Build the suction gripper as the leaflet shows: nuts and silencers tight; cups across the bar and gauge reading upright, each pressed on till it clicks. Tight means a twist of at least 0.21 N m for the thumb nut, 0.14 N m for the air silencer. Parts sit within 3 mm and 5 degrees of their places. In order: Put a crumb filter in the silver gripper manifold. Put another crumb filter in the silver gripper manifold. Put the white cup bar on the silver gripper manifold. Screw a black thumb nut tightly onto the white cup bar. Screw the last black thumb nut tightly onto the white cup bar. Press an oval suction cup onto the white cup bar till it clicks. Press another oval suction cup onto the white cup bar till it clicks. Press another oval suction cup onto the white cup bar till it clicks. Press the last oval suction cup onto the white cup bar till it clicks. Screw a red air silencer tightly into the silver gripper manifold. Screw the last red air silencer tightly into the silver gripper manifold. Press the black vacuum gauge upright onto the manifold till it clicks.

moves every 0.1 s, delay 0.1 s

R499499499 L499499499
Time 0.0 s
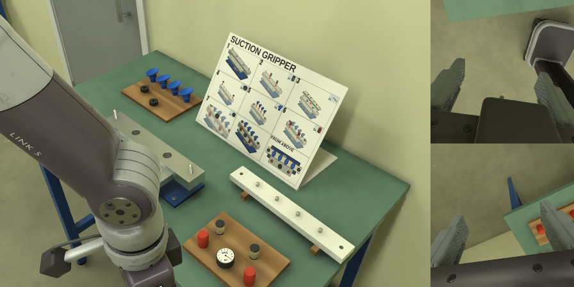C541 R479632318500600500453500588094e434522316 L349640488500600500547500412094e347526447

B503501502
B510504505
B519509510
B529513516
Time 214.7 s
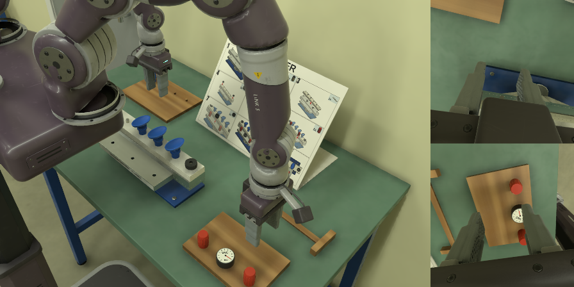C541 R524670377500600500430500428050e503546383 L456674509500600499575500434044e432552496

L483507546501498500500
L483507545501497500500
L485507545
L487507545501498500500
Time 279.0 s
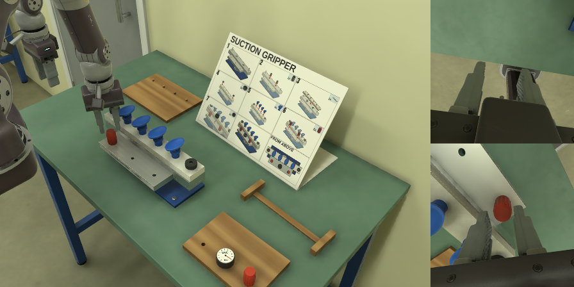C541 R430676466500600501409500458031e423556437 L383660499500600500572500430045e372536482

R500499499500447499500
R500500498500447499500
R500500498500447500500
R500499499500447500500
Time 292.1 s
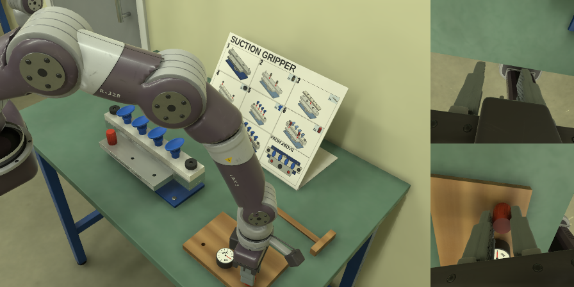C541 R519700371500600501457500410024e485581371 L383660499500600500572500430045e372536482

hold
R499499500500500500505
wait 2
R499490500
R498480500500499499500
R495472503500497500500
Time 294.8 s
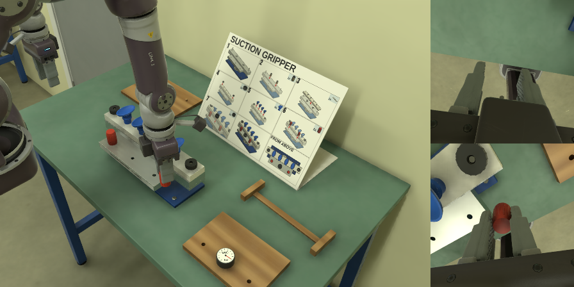C541 R469677425501600501542500409024e457551413 L383660499500600500572500430045e372536482

R482502524500490500500
R489505515501493501500
R494507506501496501500
R498505501
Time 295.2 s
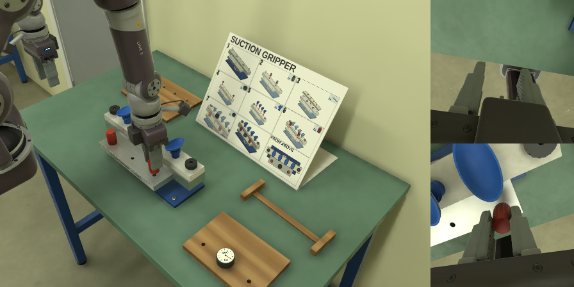C541 R462678435500600501555500416024e451553420 L383660499500600500572500430045e372536482

hold
hold
hold
hold
hold
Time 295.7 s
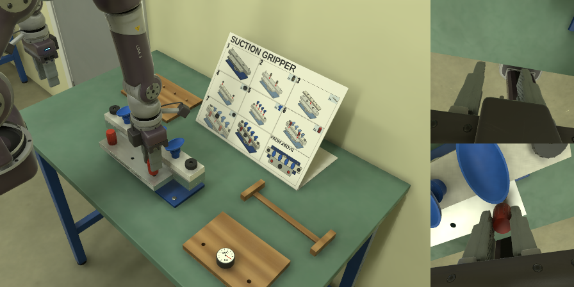C541 R462679436500600501556501417024e451554421 L383660499500600500572500430045e372536482

hold
R500500499
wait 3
R500500499
R500500498499500499500
R500501498
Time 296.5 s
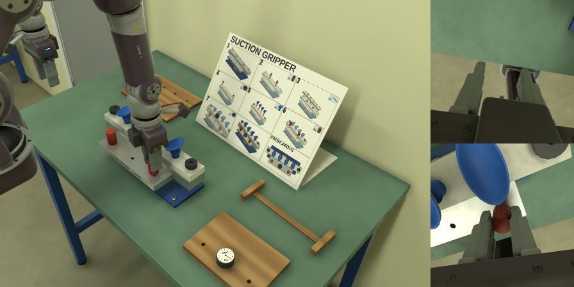C541 R462680436500600501556501417024e451555421 L383660499500600500572500430045e372536482

R499501499
hold
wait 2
R499500499
R499501499500500501500
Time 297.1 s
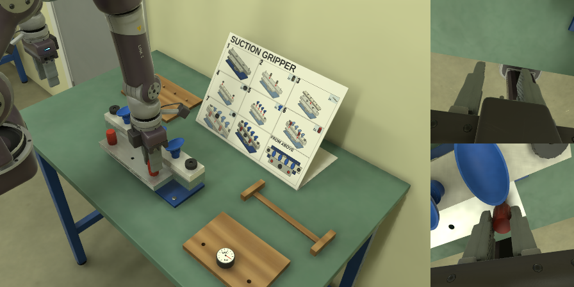C541 R462680435501600500556500417024e451555421 L383660499500600500572500430045e372536482

R499502499
hold
R499501499
hold
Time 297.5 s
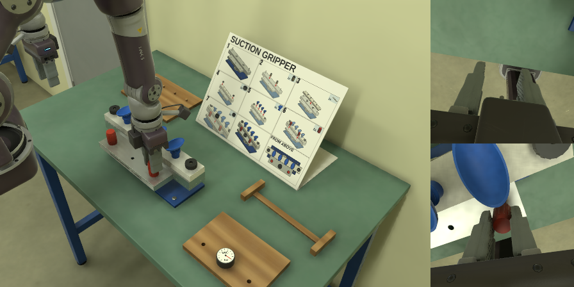C541 R462681435500600500556500417024e451556422 L383660499500600500572500430045e372536482

R499501500
hold
hold
R499501499500513500500
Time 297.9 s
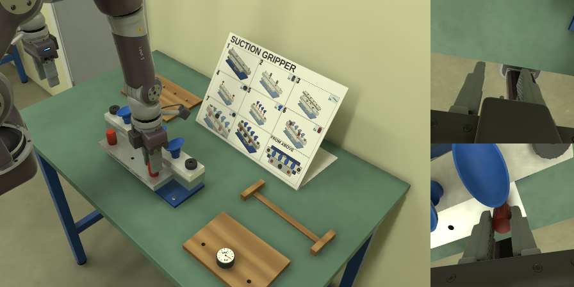C541 R462681435500600500556500417024e451556422 L383660499500600500572500430045e372536482

R499501499500528500500
R499501499500541500500
R499501499500549500500
R499501499500553500500
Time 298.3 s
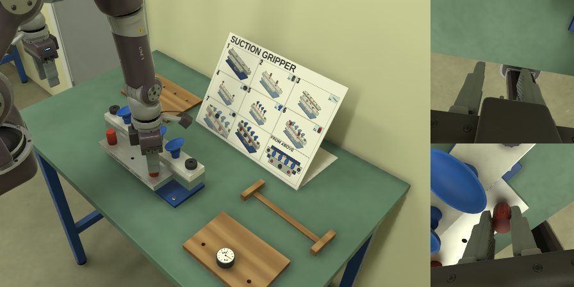C541 R462681435500600500513500401024e451556422 L383660499500600500572500430045e372536482

R499501499500554500500
R499501499500554500500
R499501499500554500500
R499501499500554500500
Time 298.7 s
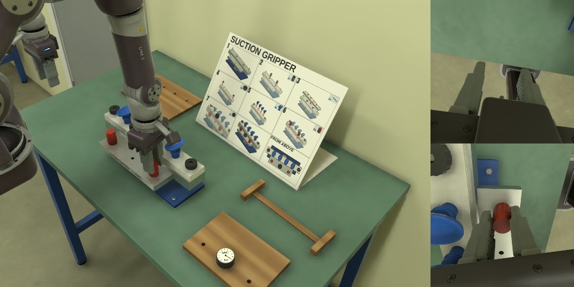C541 R462681435500600500438500421024e452556422 L383660499500600500572500430045e372536482

R499501499500554500500
R499501499500554500500
R499501499500554500500
R499501500501554500500
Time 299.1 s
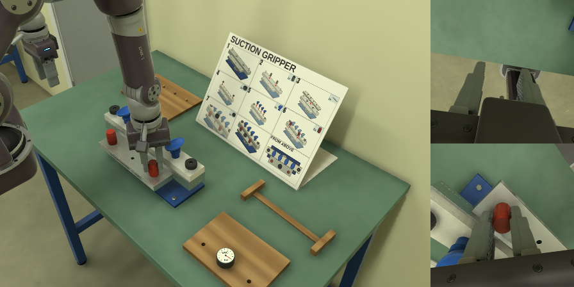C541 R462681434500600500401500490024e451556422 L383660499500600500572500430045e372536482

R500501500501554500500
R500501500500554500500
R500501500500554500500
R500501500501554500500
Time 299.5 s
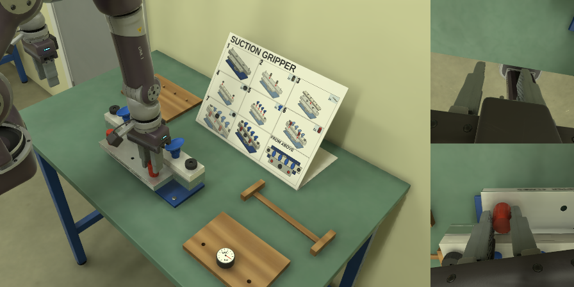C541 R461681434500600500424500564024e451556422 L383660499500600500572500430045e372536482

R500501500501554500500
R500501500500554500500
R500501499500554500500
R500501499501554500500
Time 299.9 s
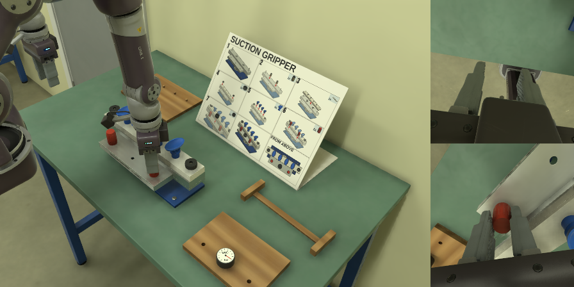C541 R461681435500600500503500600024e451556422 L383660499500600500572500430045e372536482

R500501499501554500500
R500501499500554500500
R500501499500554500500
R500501498500554499500
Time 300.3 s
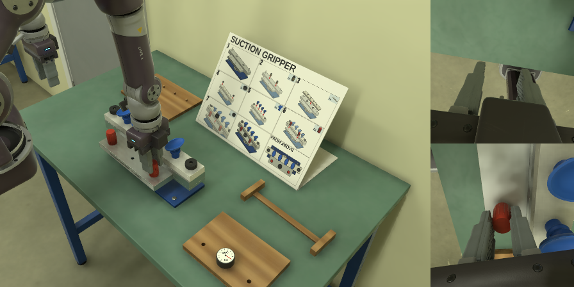C541 R461681435500600500567500574024e452556422 L383660499500600500572500430045e372536482

R501501498500554500500
R501501498500554500500
R500501498500552499500
R500501498500545500500
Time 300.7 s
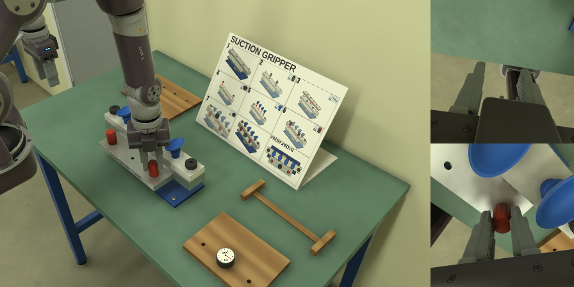C541 R461681435500600500600500494024e452556423 L383660499500600500572500430045e372536482

R500501498500535500500
R500501498500520500500
R500501498500507500500
hold
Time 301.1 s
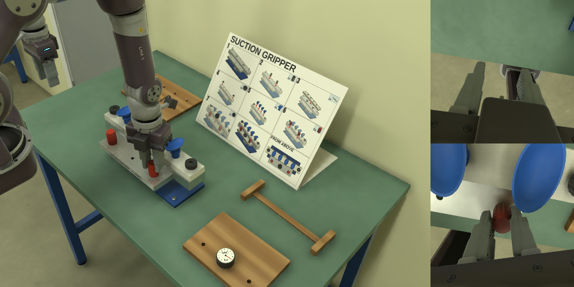C541 R461681435500600500593500462024e452556423 L383660499500600500572500430045e372536482

hold
R500501498500500500515
R500501498500500500507
R500500499500500500496
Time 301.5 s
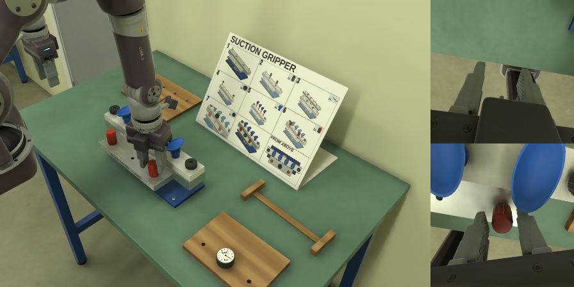C541 R462682435500600500593500462039e452556423 L383660499500600500572500430045e372536482

R499499499
R499498499500500500497
R499496499
R500492498
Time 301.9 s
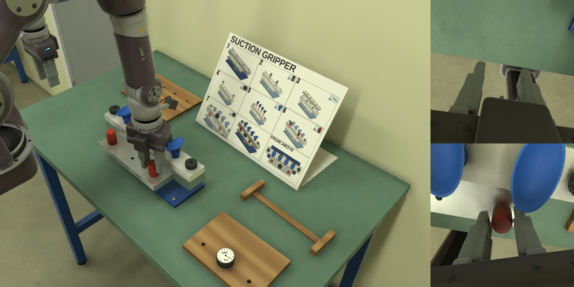C541 R461681435500600500593500462031e452556423 L383660499500600500572500430045e372536482

R500488498
R500486499500498500500
R499490500500487499500
R499496499500474500500
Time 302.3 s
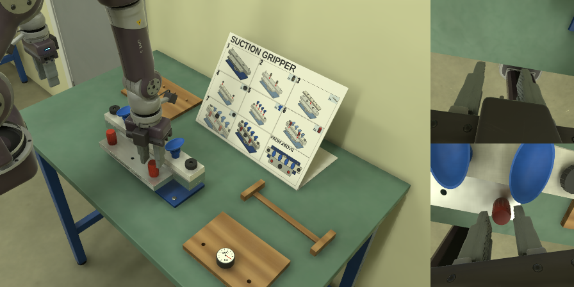C541 R462676435500600500594500466031e452552422 L383660499500600500572500430045e372536482

R500499499500461500500
R500500499500451500500
R499499500500447500500
R499499500500447500500
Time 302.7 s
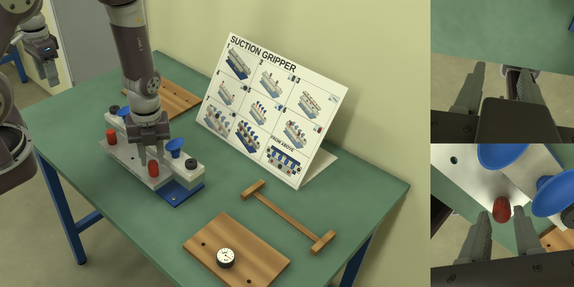C541 R461676435500600500596500527031e451551422 L383660499500600500572500430045e372536482

R499499499500447500500
R500499498500447500500
R500499499500447500500
R500500499500447500500
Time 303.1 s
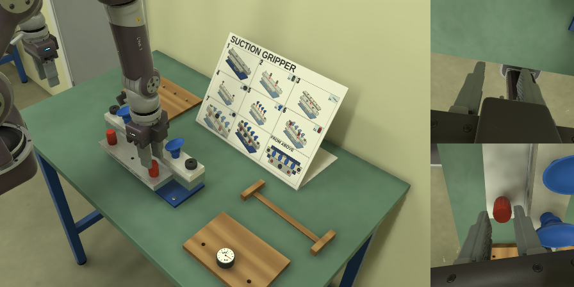C541 R461676435500600500538500592031e451551422 L383660499500600500572500430045e372536482

R500500499500447500500
R500499499500447500500
R499499499500447500500
R499499498500447500500
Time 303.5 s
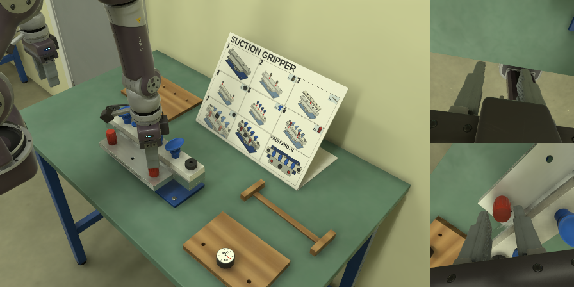C541 R462676435500600500460500592031e451551422 L383660499500600500572500430045e372536482

R500499498500446500500
R500499499500446500500
R499500500500447500500
R499500500500447499500
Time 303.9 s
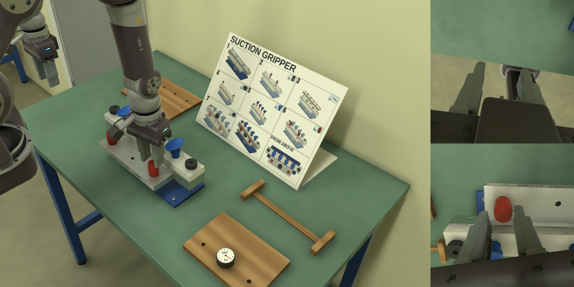C541 R462676434500600500410500544031e451551421 L383660499500600500572500430045e372536482

R499499499500447499500
R499499499500447500500
R499500499500447500500
R500500499500447500500
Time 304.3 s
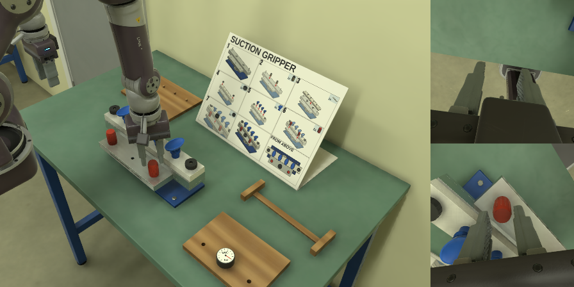C541 R462676435500600500410500457031e451551422 L383660499500600500572500430045e372536482

R500499499500447500500
R499499499500446499500
R499499499500446499500
R500499499500447500500
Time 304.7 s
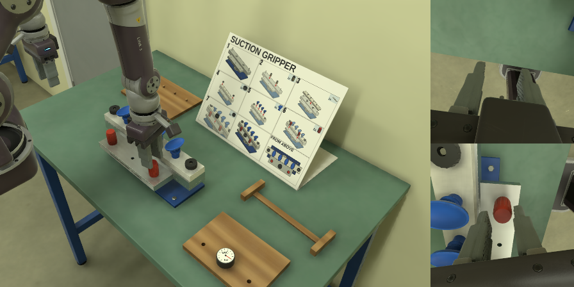C541 R462676435500600500469500405031e451551422 L383660499500600500572500430045e372536482

R500499499500447500500
R500499499500449500500
R500499499500456500500
R499501499500466500500
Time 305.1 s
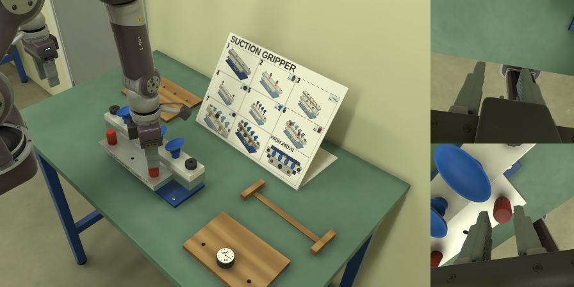C541 R462676435500600500535500406031e451551422 L383660499500600500572500430045e372536482

R499505499500481500500
R500509499
R500509499501499500500
R500507499
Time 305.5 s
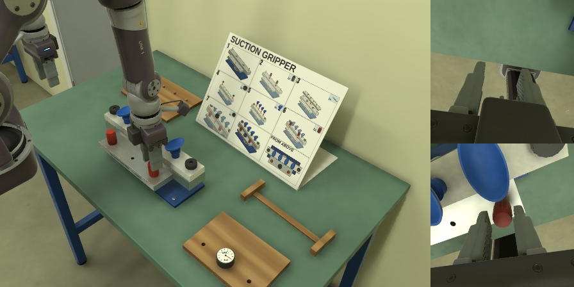C541 R462679435500600500556500417031e452553423 L383660499500600500572500430045e372536482

R500503499
hold
hold
hold
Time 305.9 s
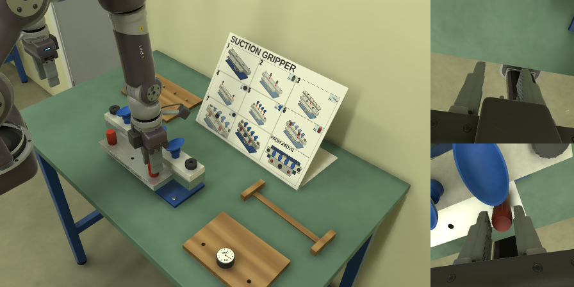C541 R462680435500600500556500417031e453555423 L383660499500600500572500430045e372536482

R500499499500500500496
hold
R500499499500500500496
hold
R499499499500500500496
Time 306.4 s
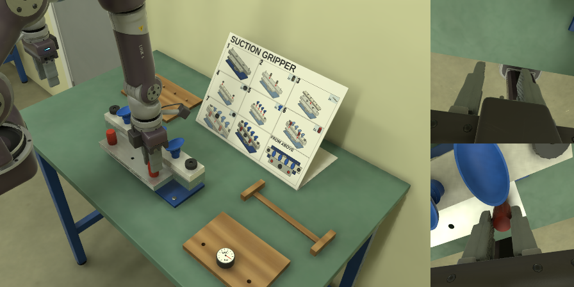C541 R462680435500600500556500417025e453555423 L383660499500600500572500430045e372536482

hold
R499499499500500500496
hold
hold
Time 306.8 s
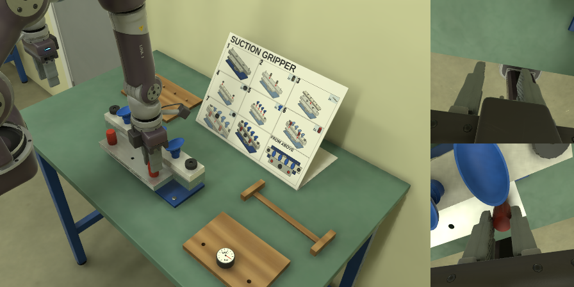C541 R462680435500600500556500417024e453555423 L383660499500600500572500430045e372536482

R499499499500513500505
R499499499500527500500
R499499499500538500500
R499499499500545500500
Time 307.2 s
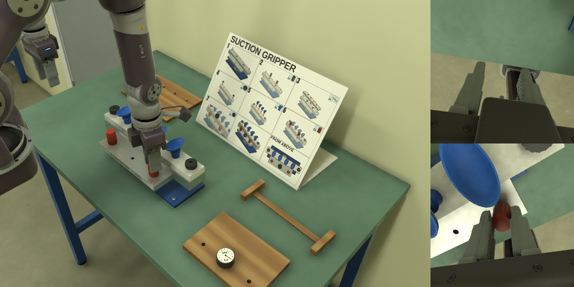C541 R462680435500600500539500408024e453555423 L383660499500600500572500430045e372536482

R499499499500549500500
R499499499500550500500e500500500
R499499499500550500500
R499499499500549500500
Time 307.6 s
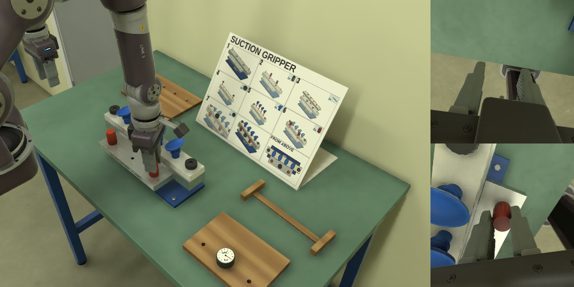C541 R462680435500600500470500405024e453554424 L383660499500600500572500430045e372536482

R499499500500550500500
R499499500500550500500
R499499500500550500500
R500499500500550500500
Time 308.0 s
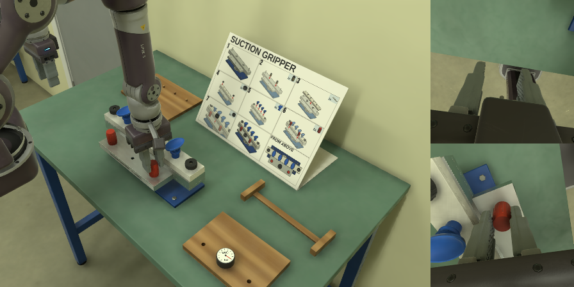C541 R462680434500600501409500459024e454554425 L383660499500600500572500430045e372536482

R500499500500549500500
R500499500500549500500
R500499500500549500500
R500499500500549500500
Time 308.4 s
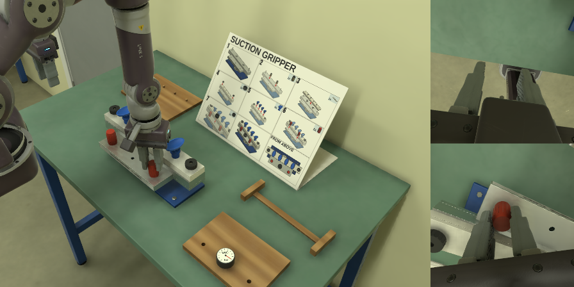C541 R462680434500600500403500524024e455554427 L383660499500600500572500430045e372536482

R501499500500549501500
R501499500500549500500
R501499500500549500500
R501499500501550500500
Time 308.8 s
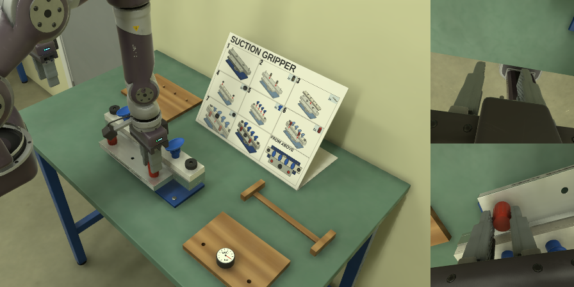C541 R461681434500600500445500583024e456554428 L383660499500600500572500430045e372536482

R501499500501549499500e500500499
R501499499500549499500e500500500
R501499499500549500500e500500500
R501499499500549500500e500500499
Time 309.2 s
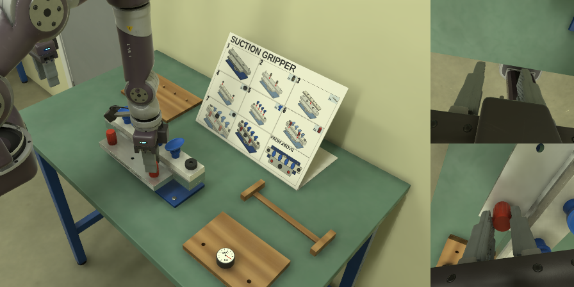C541 R461681435500600500517500599024e456554428 L383660499500600500572500430045e372536482

R501499499500549499500e500500499
R501499498500549499500e499500499
R500499498500549499500e500500499
R500499498500549500500e500500500
